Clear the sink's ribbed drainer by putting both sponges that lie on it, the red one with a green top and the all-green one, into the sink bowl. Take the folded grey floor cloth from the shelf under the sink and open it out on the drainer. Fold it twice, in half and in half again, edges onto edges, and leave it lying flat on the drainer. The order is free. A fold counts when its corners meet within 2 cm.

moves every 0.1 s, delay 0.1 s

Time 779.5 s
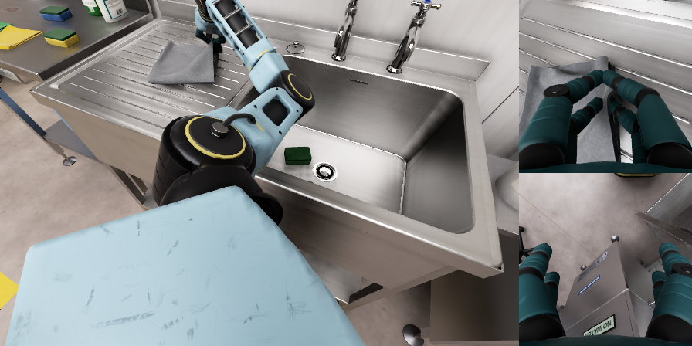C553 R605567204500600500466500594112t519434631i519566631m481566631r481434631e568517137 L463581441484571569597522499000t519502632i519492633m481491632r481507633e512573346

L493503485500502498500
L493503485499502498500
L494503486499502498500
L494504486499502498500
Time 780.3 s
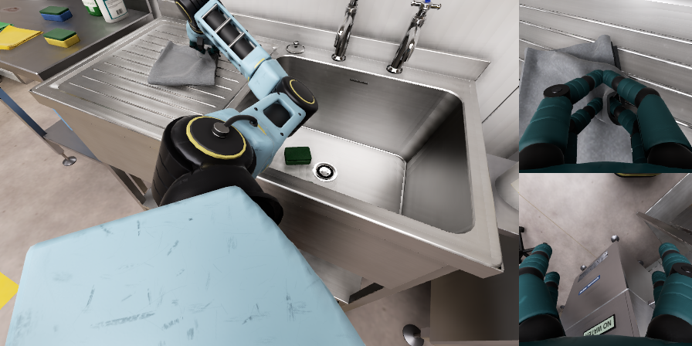C553 R605567204500600500466500594112t519434631i519566631m481566631r481434631e568517137 L459585433490572569598518495000t519502632i519492633m481491632r481507633e514574345

hold
hold
hold
hold
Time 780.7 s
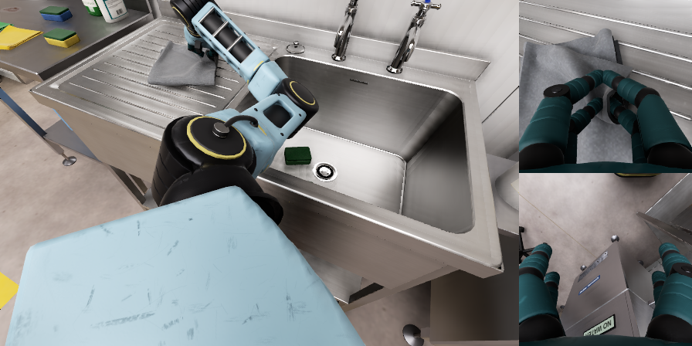C553 R605567204500600500466500594112t519434631i519566631m481566631r481434631e568517137 L459585432491572569598518494000t519503632i519492632m481491632r481507633e514575344

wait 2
Lt500485492
Lt500491494i500517490m500518490r500482489
Lt500504498i500502496m500503496r500498496
Lt500516499i500489498m500490498r500511498
Lt500517500i500486500m500487499r500514499
Li500488501m500487501r500514500
Lm500493500r500507500
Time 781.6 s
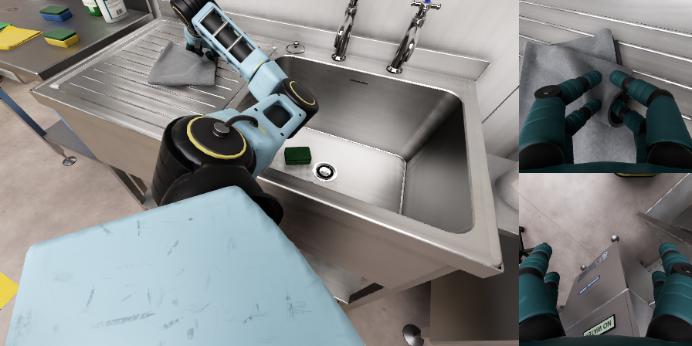C553 R605567204500600500466500594112t519434631i519566631m481566631r481434631e568517137 L459585432491572569598518494018t519518631i519483631m481483631r481517631e514575344

Lm500498500r500502500
Lt500501500i500498500m500499500r500501500
L499497499500500499500t500501500i500498500
L499495499
L500490499500500498500
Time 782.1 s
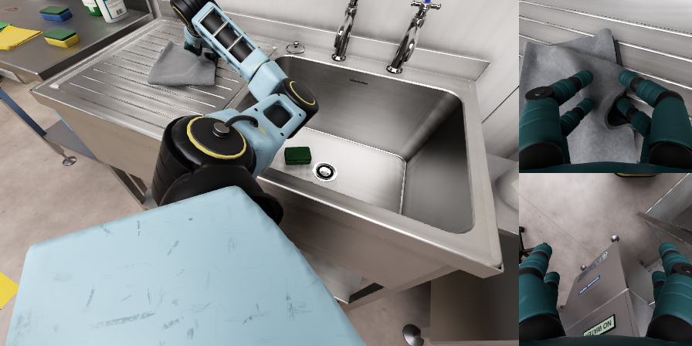C553 R605567204500600500466500594112t519434631i519566631m481566631r481434631e568517137 L459585432491572569598518494027t519522631i519478631m481478631r481522631e514574345

L501486500500500498500
L502482502500500497500
L503481504500500496500t500503500i500497500m500496500r500503500
L505484508500500496500t500505500i500495500m500495500r500505500
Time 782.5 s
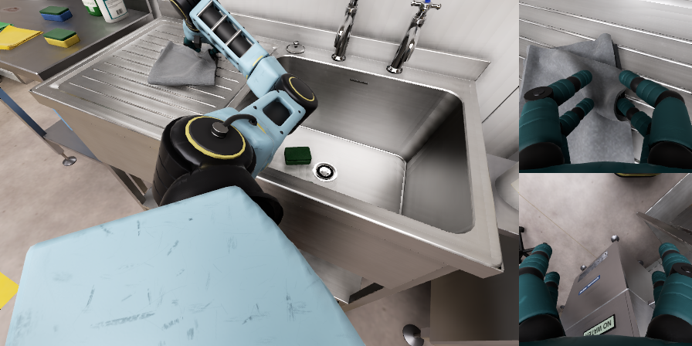C553 R605567204500600500466500594112t519434631i519566631m481566631r481434631e568517137 L459581432493572569599515494028t519522631i519478631m481478631r481522631e513572346

L508487513500500495500t500503500i500497500m500497500r500503500
L510491516500500495500t500508500i500491500m500491500r500509500
L511493517500500495500t500507500
L508495514500500496500m500494500
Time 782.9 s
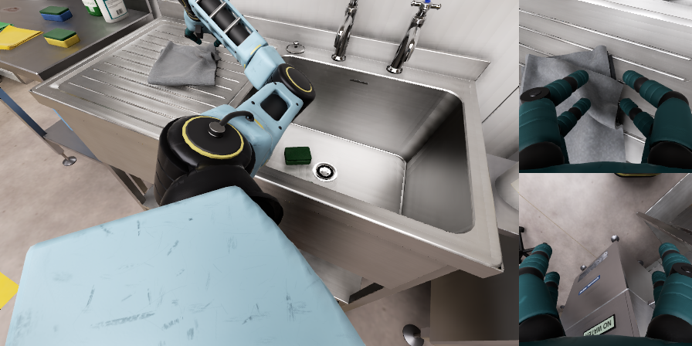C553 R605567204500600500466500594112t519434631i519566631m481566631r481434631e568517138 L462577437496573568599510495042t519529631i519471631m481471631r481529631e511568348

L506496511500500497500
L503497506
hold
hold
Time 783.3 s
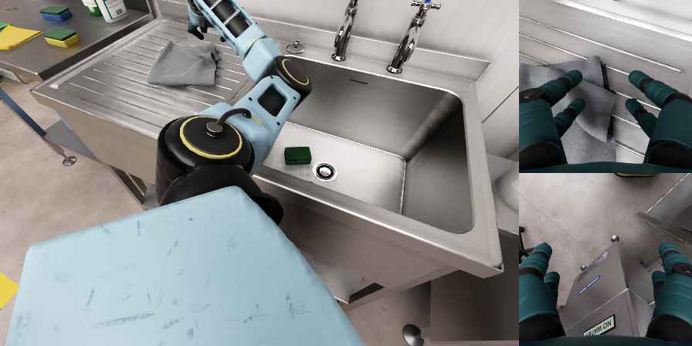C553 R605567204500600500466500594112t519434631i519566631m481566631r481434631e568517137 L464577440498574568600507495049t519533631i519467631m481468631r481533631e510566349

hold
L501500500500502501500i500501500m500501500r500499500
L501502501499504503500t500495500i500505500m500505500r500495500
L503506503497508507500t500496499i500506499m500505499r500495499
L504509505495511510500t500496500i500504500m500504500r500496500
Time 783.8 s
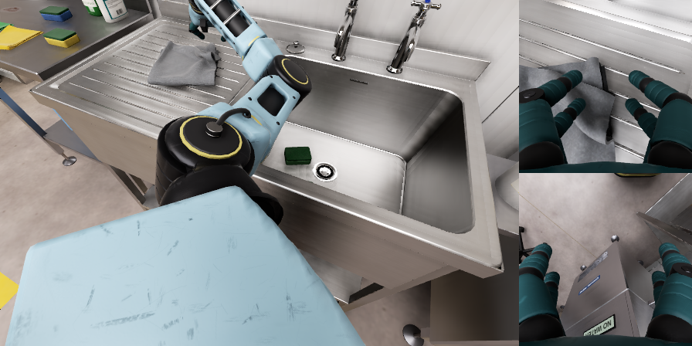C553 R605567204500600500466500594112t519434631i519566631m481566631r481434631e568517137 L465577441499574568599509492045t519530631i519469631m481470631r481531631e509566349

L505512506494514513500t500495500i500505500m500505500r500495500
L505513506494516514500i500505500
L504513505495515513500t500495500i500505500m500504500r500495500
L504513504496512510500t500496500i500505500m500504500r500495500
